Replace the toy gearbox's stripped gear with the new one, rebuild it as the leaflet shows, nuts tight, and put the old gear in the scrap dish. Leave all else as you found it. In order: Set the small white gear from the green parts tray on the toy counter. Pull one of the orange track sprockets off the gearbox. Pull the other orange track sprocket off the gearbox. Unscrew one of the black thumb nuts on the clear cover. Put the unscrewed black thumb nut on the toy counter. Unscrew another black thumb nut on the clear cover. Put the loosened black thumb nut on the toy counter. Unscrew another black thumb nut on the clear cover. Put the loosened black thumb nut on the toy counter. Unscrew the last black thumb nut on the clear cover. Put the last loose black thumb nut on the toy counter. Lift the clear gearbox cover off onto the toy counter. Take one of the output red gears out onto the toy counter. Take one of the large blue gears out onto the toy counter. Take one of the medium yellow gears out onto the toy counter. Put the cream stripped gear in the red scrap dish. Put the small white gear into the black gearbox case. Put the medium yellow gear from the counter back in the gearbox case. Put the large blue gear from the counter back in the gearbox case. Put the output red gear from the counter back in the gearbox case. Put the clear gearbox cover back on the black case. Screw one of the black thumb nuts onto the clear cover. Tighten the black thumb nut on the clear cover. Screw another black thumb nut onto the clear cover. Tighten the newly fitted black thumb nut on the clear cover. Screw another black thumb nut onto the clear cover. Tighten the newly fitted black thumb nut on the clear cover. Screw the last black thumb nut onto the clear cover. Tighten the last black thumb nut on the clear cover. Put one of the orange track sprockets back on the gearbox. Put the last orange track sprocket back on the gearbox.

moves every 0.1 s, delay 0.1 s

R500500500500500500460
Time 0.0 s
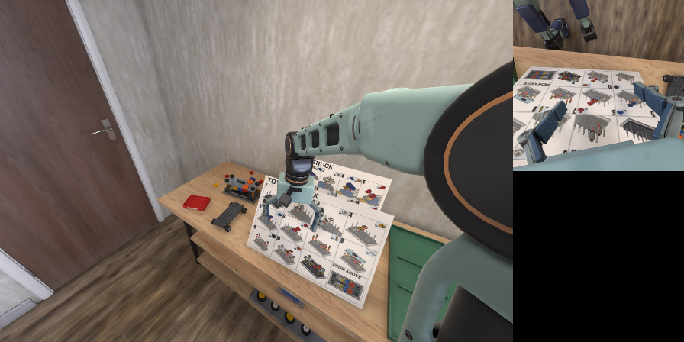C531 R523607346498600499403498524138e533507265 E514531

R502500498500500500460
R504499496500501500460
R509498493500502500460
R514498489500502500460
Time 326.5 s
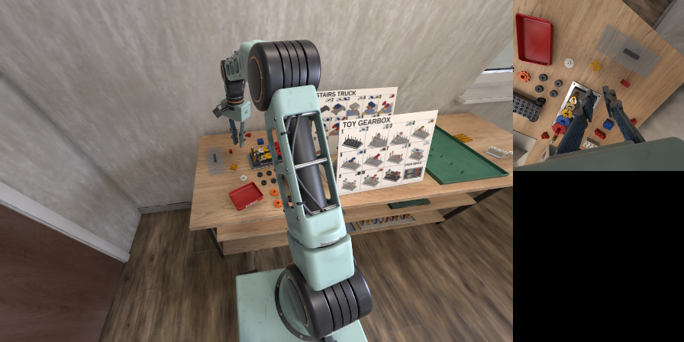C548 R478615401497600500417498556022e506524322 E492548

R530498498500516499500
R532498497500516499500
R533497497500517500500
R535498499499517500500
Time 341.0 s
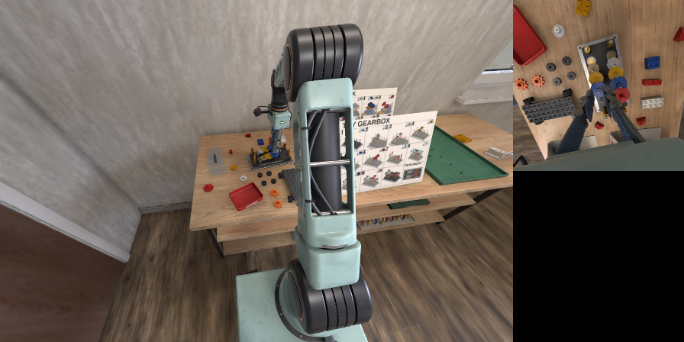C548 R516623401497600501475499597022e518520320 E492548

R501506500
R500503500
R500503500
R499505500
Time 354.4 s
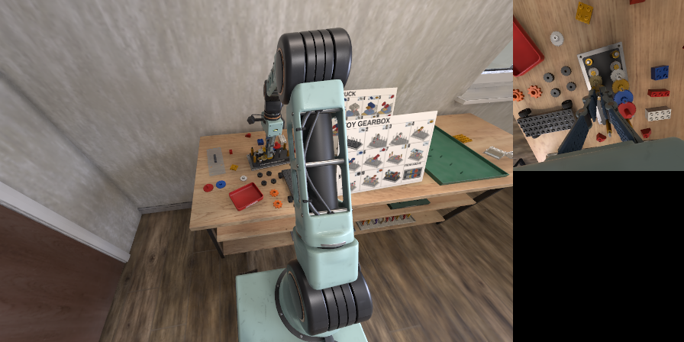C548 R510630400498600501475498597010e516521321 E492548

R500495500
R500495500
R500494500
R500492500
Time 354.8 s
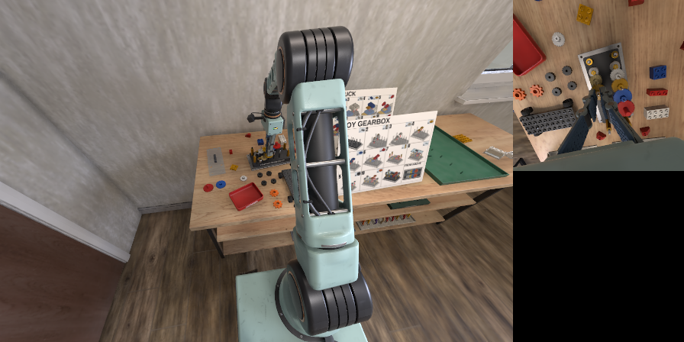C548 R510628400498600501475498597010e516521321 E492548

R499491500
R500491500
R500491500
R500491500
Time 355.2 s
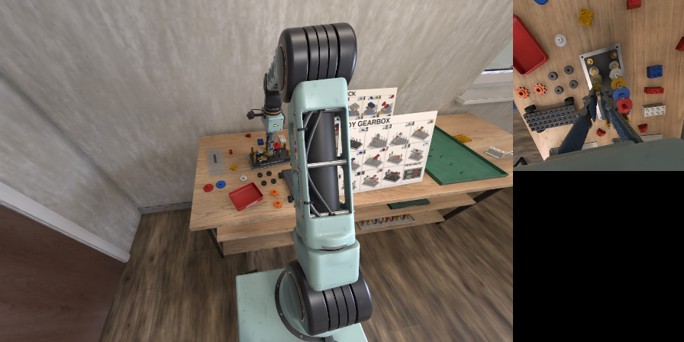C548 R510624400498600501475498597010e516520319 E492548

R500492500
R500493500
R500495501
R500497501
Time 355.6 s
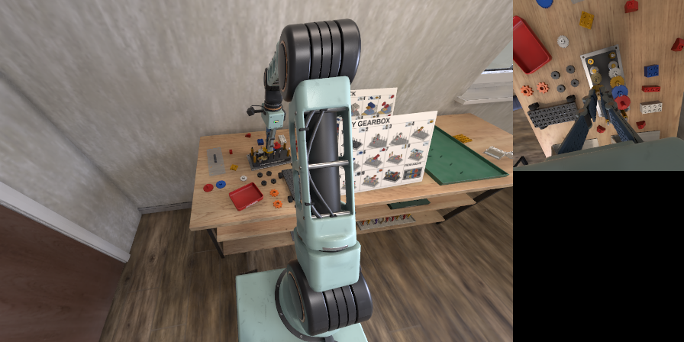C548 R510620400498600501475498597010e516519318 E492548

hold
hold
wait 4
R499499497
R497497494
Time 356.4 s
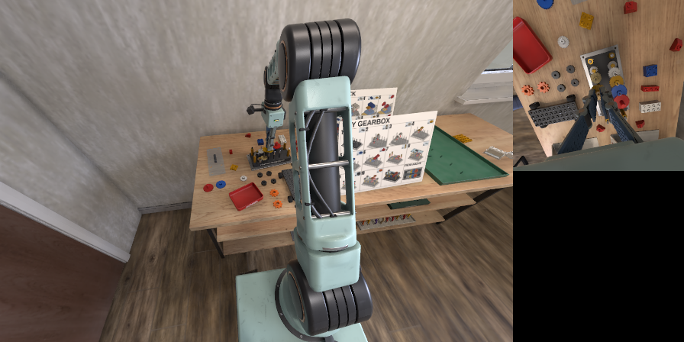C548 R510620400498600501475498597010e516519318 E492548

R493496490
R490495486
R485497480
R479500476
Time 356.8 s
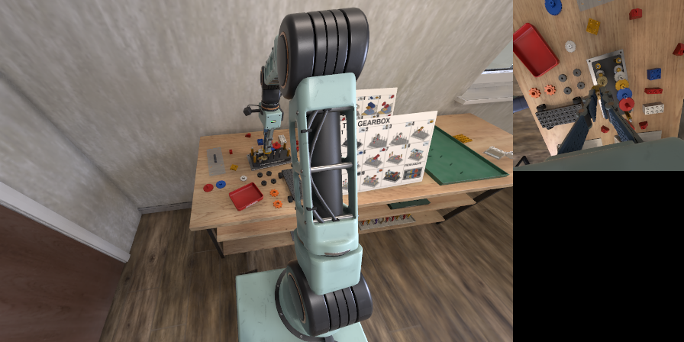C548 R506618394498600502475498597010e515516314 E492548

R473504474
R470507475
R469509477
R468511478
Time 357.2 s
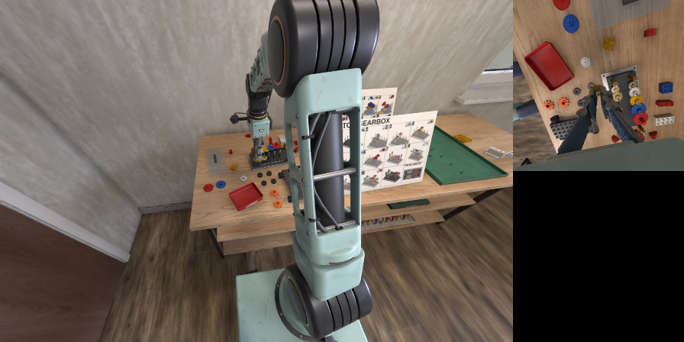C548 R494620384498600502475498597010e512512307 E492548

R468511480
R468511482
R467513486
R467516487
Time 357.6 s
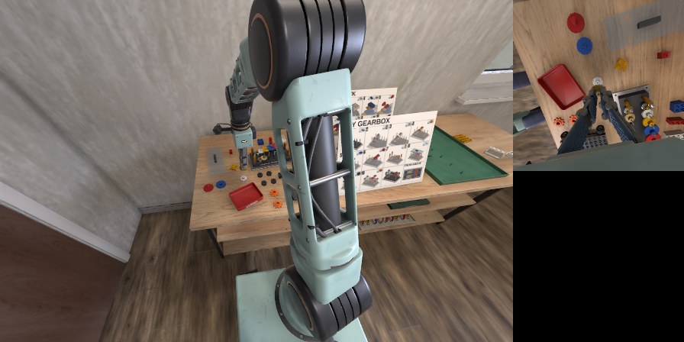C548 R480625375498600501475498597010e507511304 E492548

R472518490
R478520493
R488521497
R496520499
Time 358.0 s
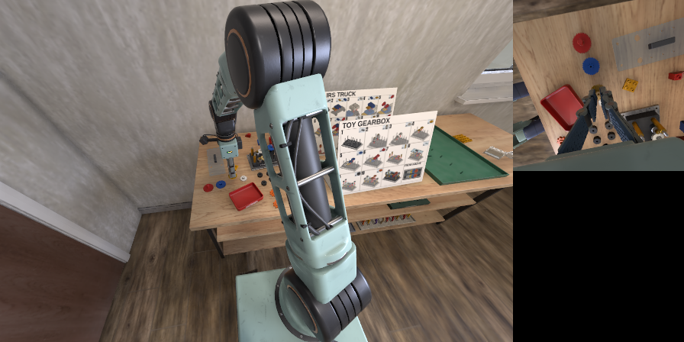C548 R469634371498600501475499597010e501514306 E492548

R500515500
R501510500
R501505500
R500503500
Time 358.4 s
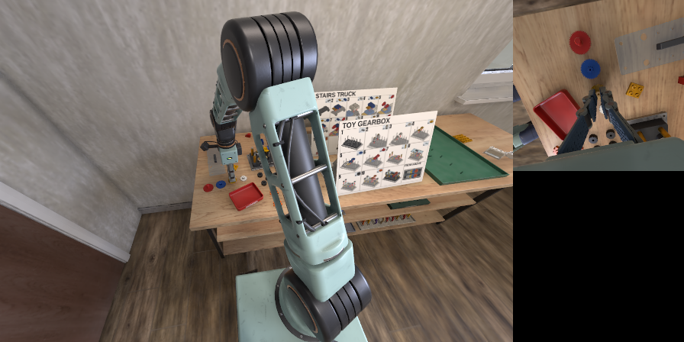C548 R468640371498600501475498597010e499516309 E492548

R500504500
R500504500
R500504500
R500503500
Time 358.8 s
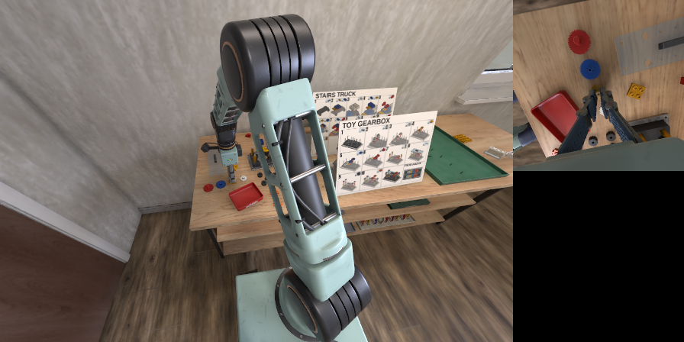C548 R468641371498600501475498597010e499517310 E492548

hold
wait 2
R500500501500500500515
R500500501500500500512
R500500500
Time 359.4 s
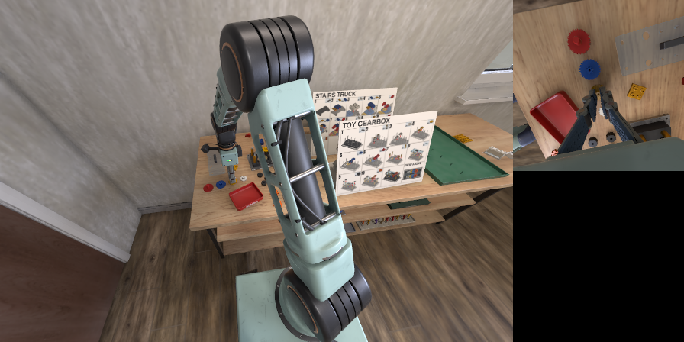C548 R468642371498600501475498597012e498517310 E492548

hold
hold
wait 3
R500497500
R500492500
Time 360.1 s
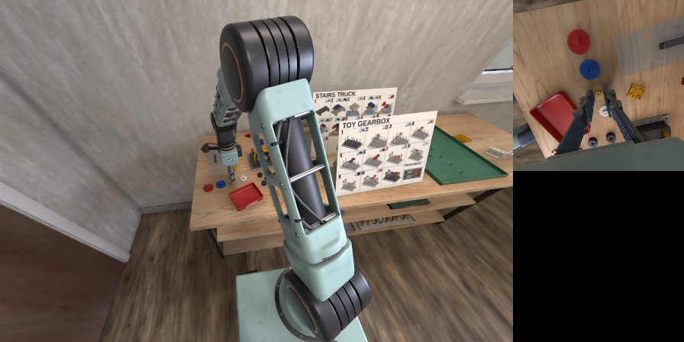C548 R468642371498600501475498597022e498517310 E492548

R500485500
R501479501
R505473505
R510471509
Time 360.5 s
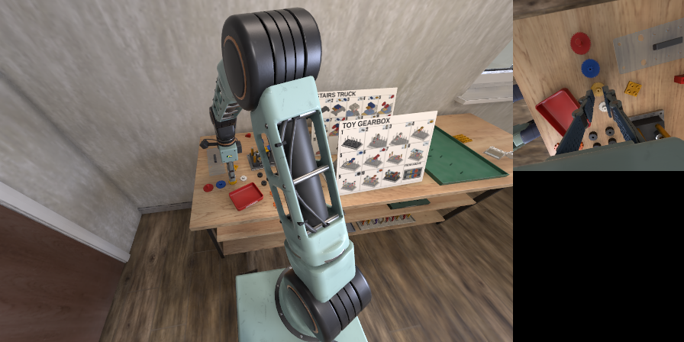C548 R469636372498600501475498597022e500515307 E492548

R516472515
R520477521
R524482525
R528487526
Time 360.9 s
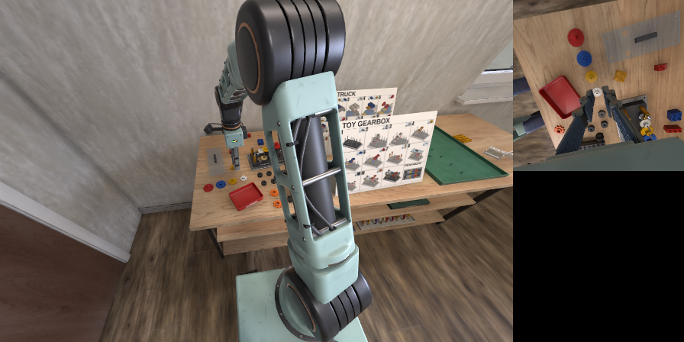C548 R475623378497600501475498597022e504513306 E492548

R531491526
R533494526
R534496525
R533498523
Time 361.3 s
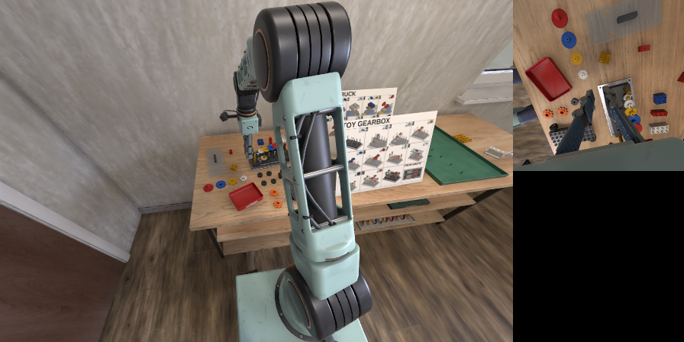C548 R489619389497600501475499597022e508515311 E492548

R532505520
R528511515
R517517508
R506518502
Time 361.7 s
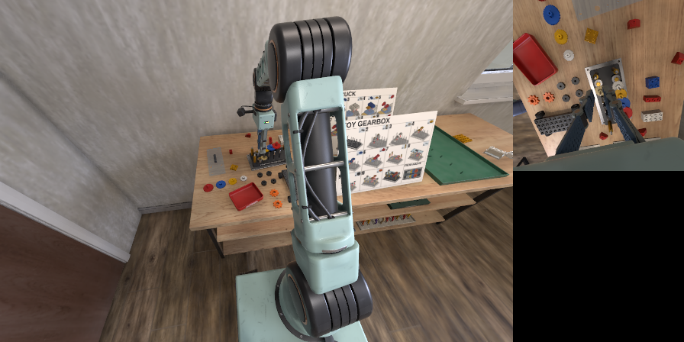C548 R503621398497600501475499597022e513518317 E492548

R501515499
R500510499
R500505499
R500503500
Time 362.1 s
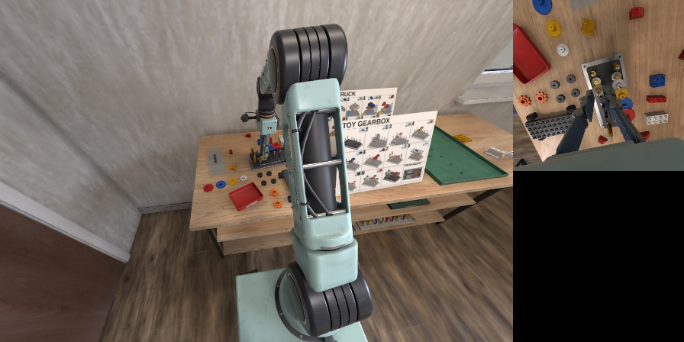C548 R504627398497600501475498597022e513520320 E492548

R500503500
R500505500
R500506501
R500506501
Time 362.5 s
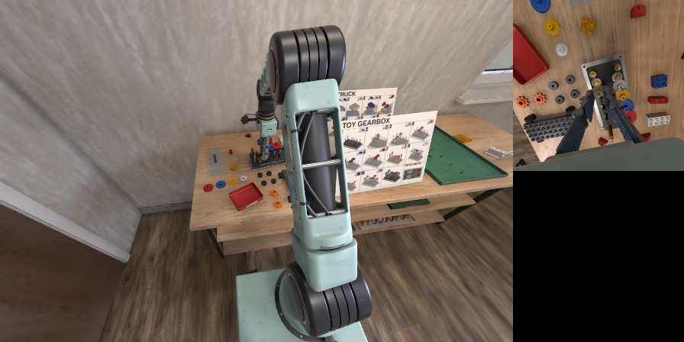C548 R504629398498600501475498597022e513521320 E492548

R500504501
R501502500
R501501500
hold
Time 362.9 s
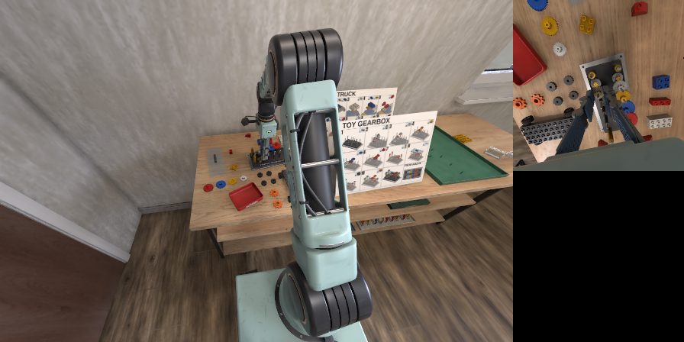C548 R504631398498600501475498597022e513521321 E492548

hold
hold
hold
R500500500500500500478
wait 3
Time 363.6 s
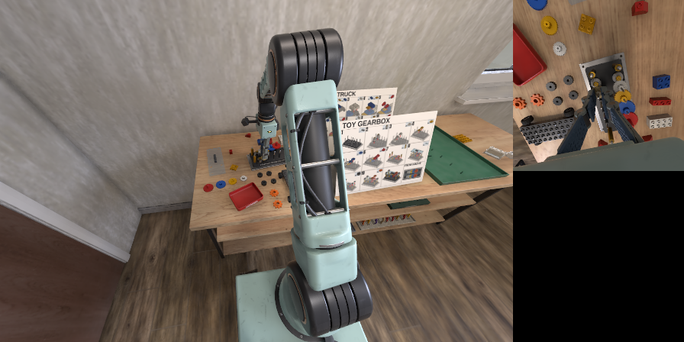C548 R504631398498600501475498597010e513521321 E492548

hold
hold
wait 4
R499499500
R499498500
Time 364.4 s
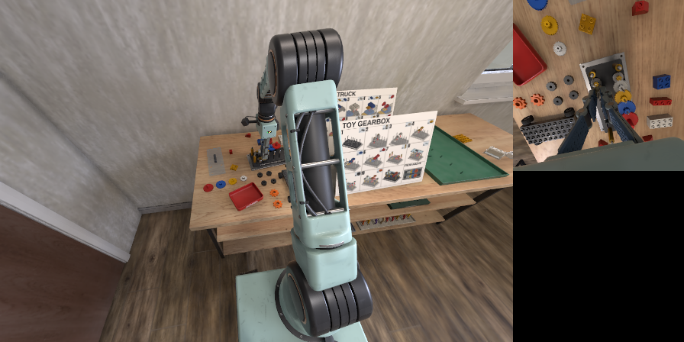C548 R504631398498600501475499597010e513521321 E492548

R499496500
R499494500
R499493500
R499492500
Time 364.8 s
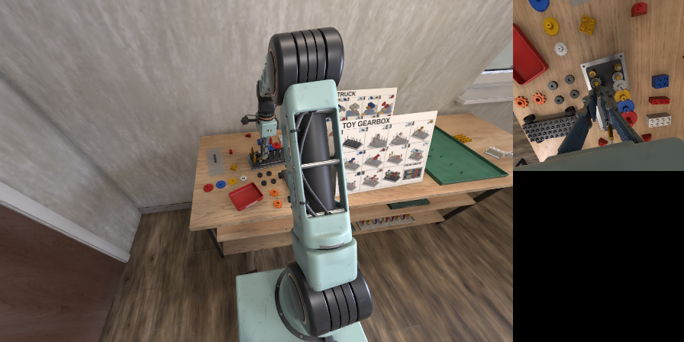C548 R504629398498600501475499597010e512521320 E492548

R500491500
R500490500
R500490500
R500490500
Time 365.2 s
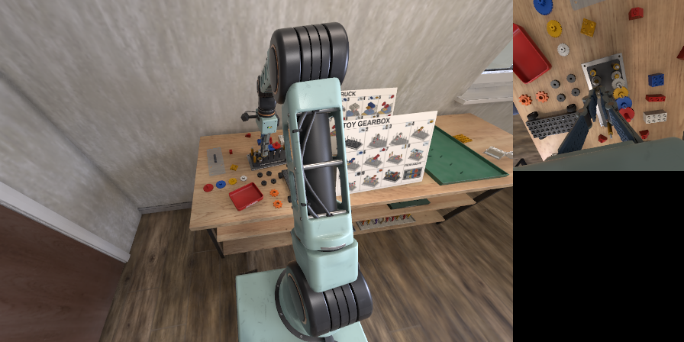C548 R504625398497600501475498597010e513520319 E492548

R500491500
R500491500
R500493500
R500495500
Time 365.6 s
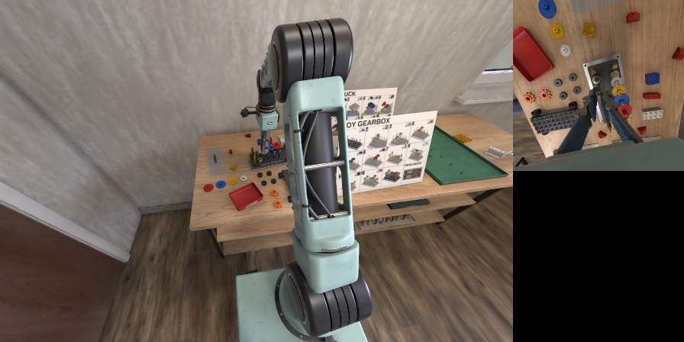C548 R504621398497600501475498597010e513519318 E492548

R500496500
R500497500
hold
hold
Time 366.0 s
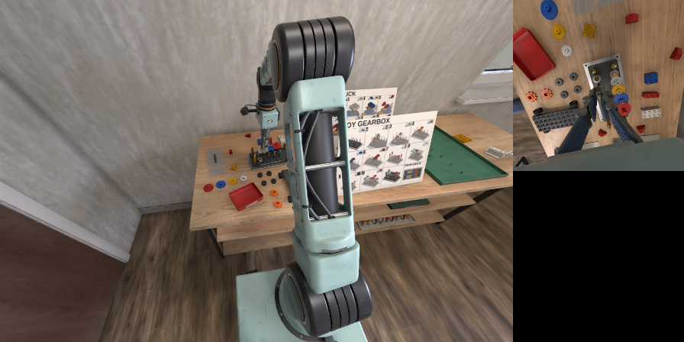C548 R504620398498600501475498597010e513518317 E492548

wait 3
R500499497
R499499493
R498498487
R497498481
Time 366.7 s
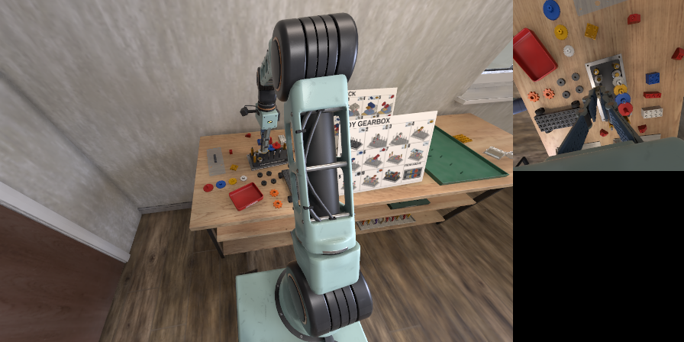C548 R504619396498600501475498597010e513517316 E492548

R494499474
R490500468
R487501465
R485503464
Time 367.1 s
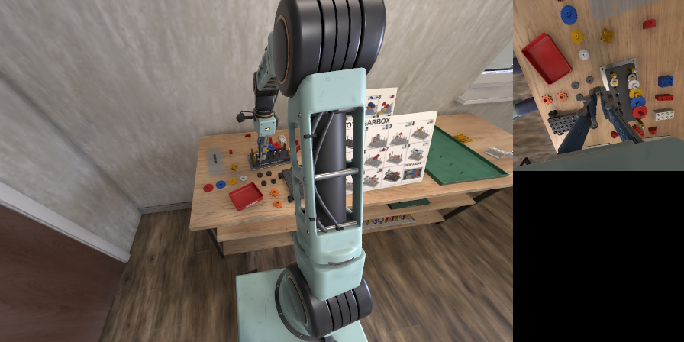C548 R500619384497600502475498597010e513512307 E492548

R484506465
R483507466
R483507466
R484509466
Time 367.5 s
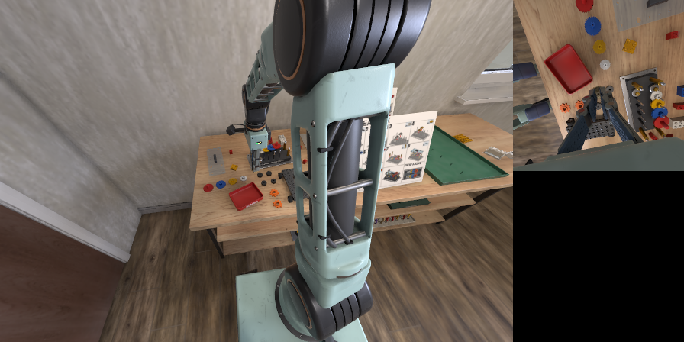C548 R493622368498600502475498597010e513507297 E492548

R485511467
R486513468
R487518472
R490523478
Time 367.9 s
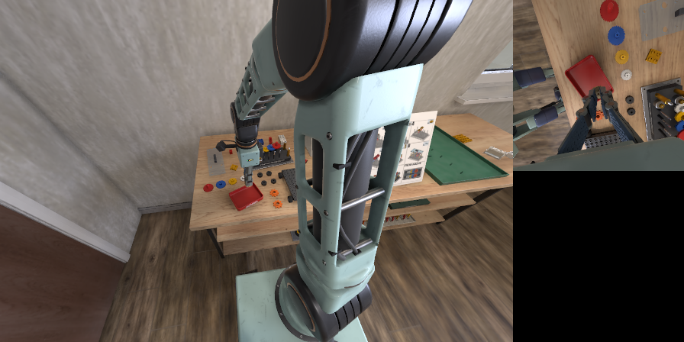C548 R486627354498600502475498597010e512504290 E492548

R495524488
R498522496
R499516500
R500510500
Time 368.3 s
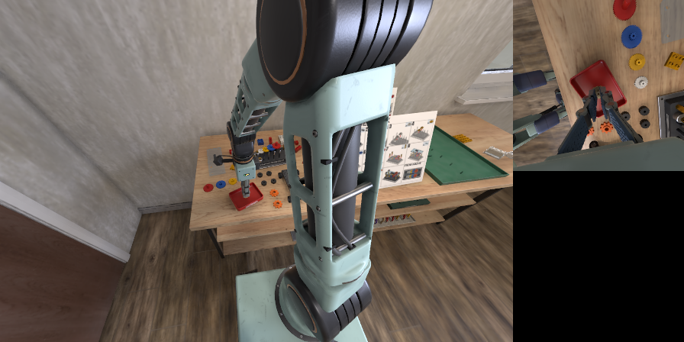C548 R484637349498600501475499597010e510505292 E492548

R500505500
R500503500
R500503500
R500504499
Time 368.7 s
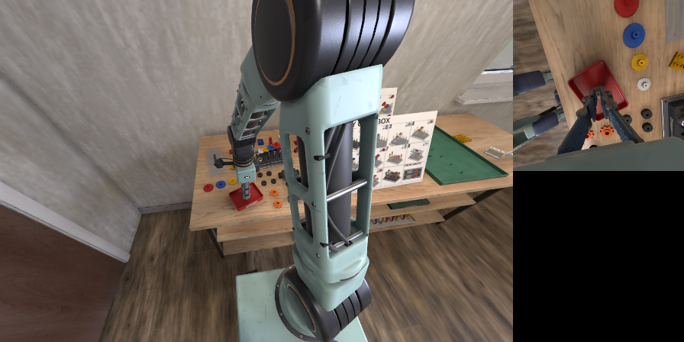C548 R484640349498600501475498597010e509506294 E492548

R500504499
R500503500e502501503
hold
hold
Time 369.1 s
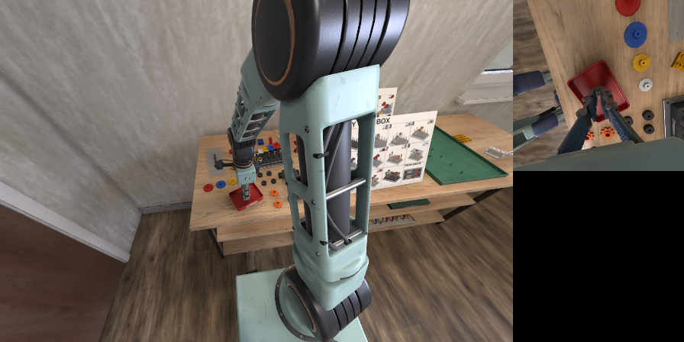C548 R484641349498600501475498597010e509507295 E492548

hold
R500501500500500500514
R500501500500500500512
hold
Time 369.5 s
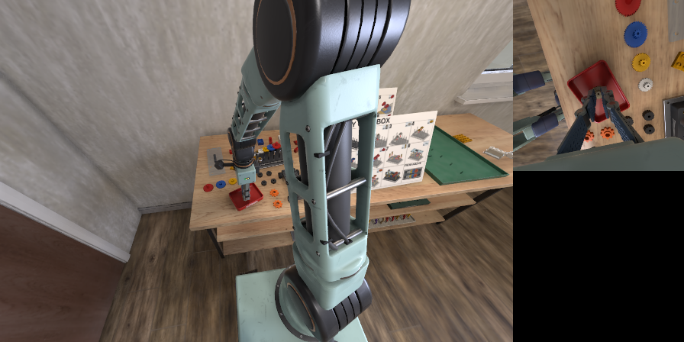C548 R484641349497600501475498597021e509507296 E492548

hold
hold
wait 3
R500497500
R500493500
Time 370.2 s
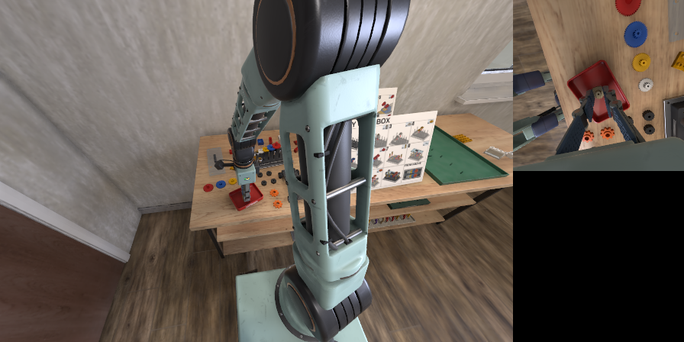C548 R484641349498600501475498597022e509507296 E492548

R500488500
R500483501
R499479506
R497479514
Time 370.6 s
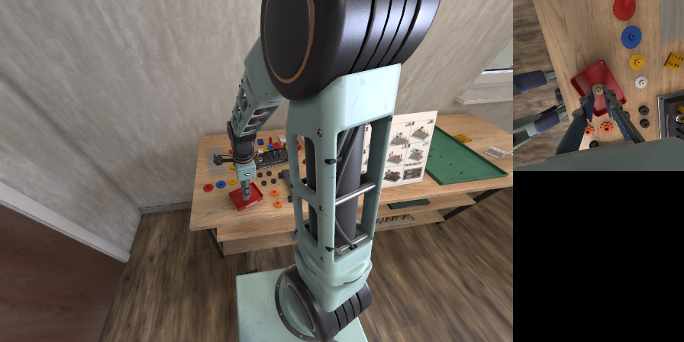C548 R484635350497600501475498597022e511505292 E492548

R496485525
R495493532
R495499536
R495502536
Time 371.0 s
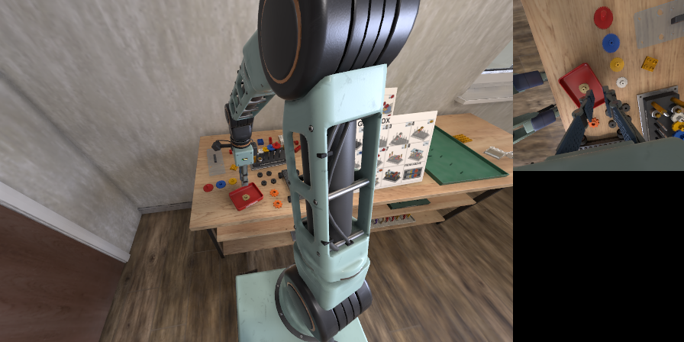C548 R482629361498600501475499597022e510506295 E492548

R496507534
R496511529
R497515517
R499517505
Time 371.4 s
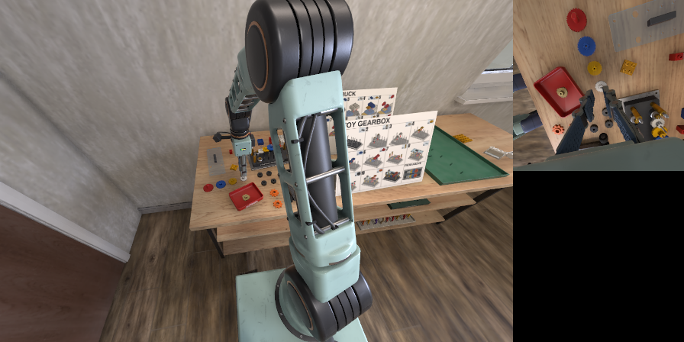C548 R481633375498600500475499597022e506513306 E492548

R500513500
R500508500501500500500
R500504500
hold
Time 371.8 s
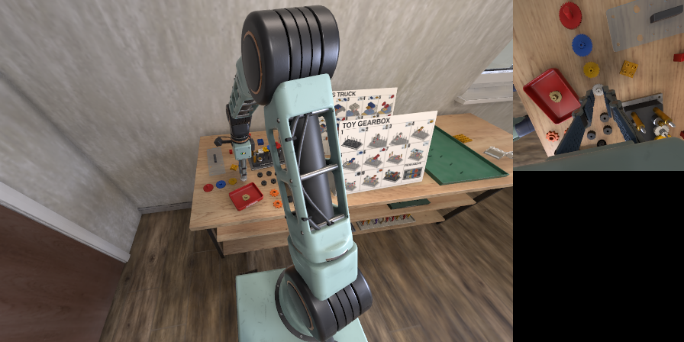C548 R480638375498600501475498597022e505515310 E492548

hold
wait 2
R500501500
R500503500
R499505500
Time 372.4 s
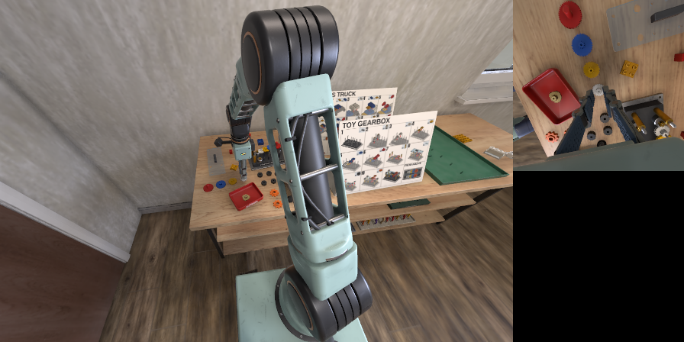C548 R480638375498600501475498597022e505515310 E492548

R499505500
R500506501
R500506501
R500504501
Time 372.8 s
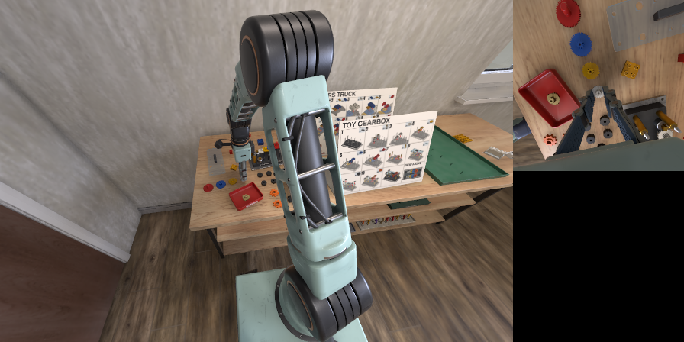C548 R480641375498600501475498597022e504516311 E492548

R500502500
hold
R500501500
hold
hold
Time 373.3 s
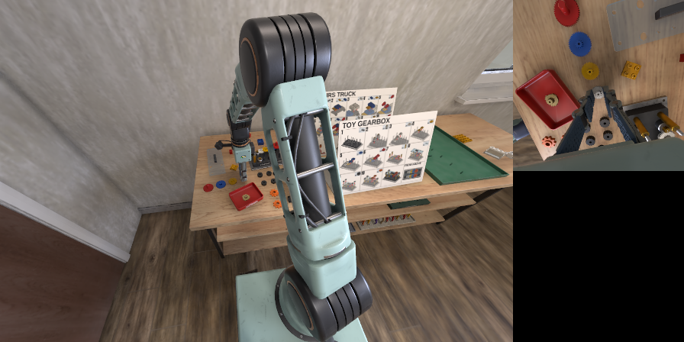C548 R480642376498600501475498597022e504517312 E492548

hold
R500500500500500500478
hold
hold
hold
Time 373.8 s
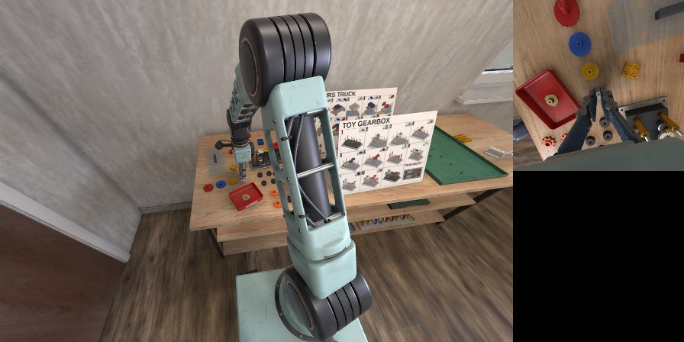C548 R480642376498600501475498597010e504517312 E492548

hold
hold
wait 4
R500497500
R500493499
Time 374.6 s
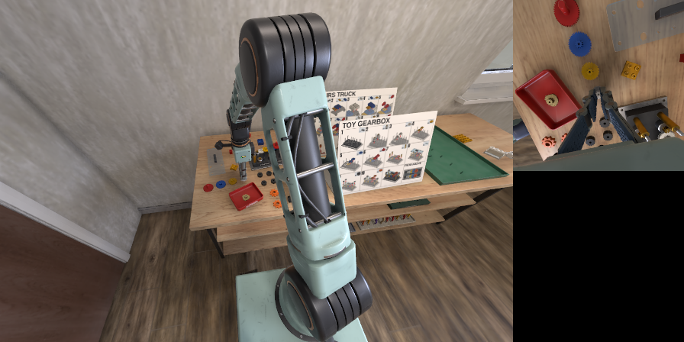C548 R480642376498600501475498597010e504517312 E492548

R501486499
R501479500
R504473505
R508470509500501500500
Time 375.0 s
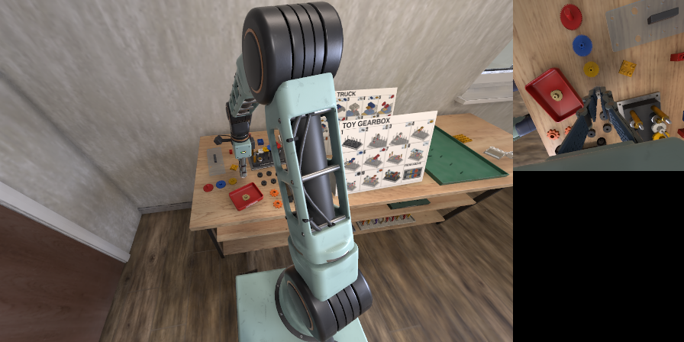C548 R481634376498600501475498597010e505514309 E492548

R514470516500502500500
R518474521499503500500
R522480525499503500500
R524485528500503500500
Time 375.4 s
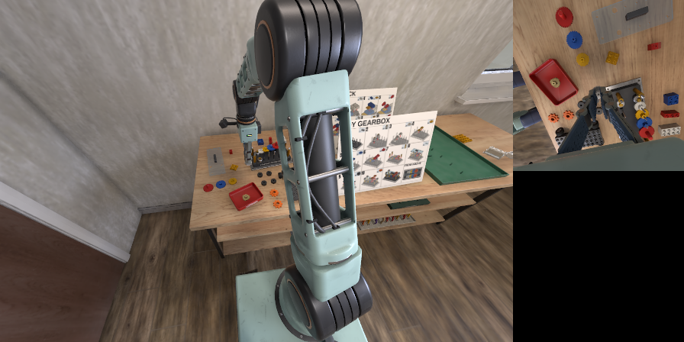C548 R488622383498600501478498598010e508513307 E492548

R525489527
R526494525500502499500
R523498519
R519500514
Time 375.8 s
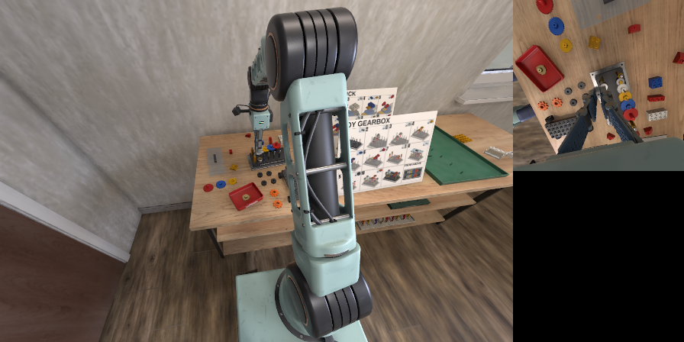C548 R499618395498600501481499598010e511516313 E492548

R514500509501500500500
R509501506
R504502503
R502503501
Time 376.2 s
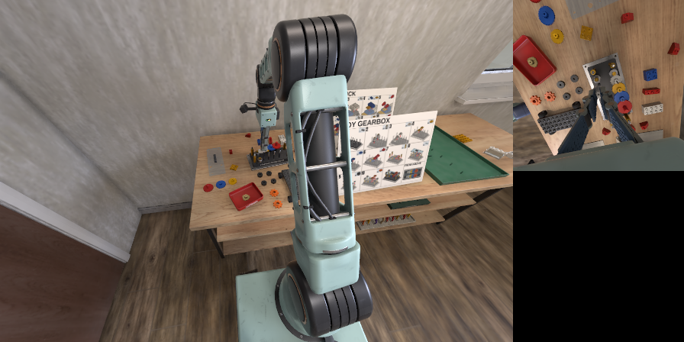C548 R504618398498600501481498598010e513518316 E492548

R501505500
R500507500
R500507500
R500507500
